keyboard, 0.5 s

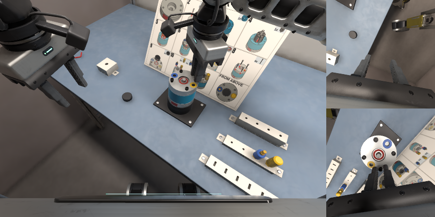R 94 293 303, 0 100 0, -25 0 97, 15. L -199 247 204, 0 100 0, -36 0 -93, 50. Base. Head 0 57. Camera 441, 0 84 54, 100 0 0

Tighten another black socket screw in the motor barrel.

R> x10
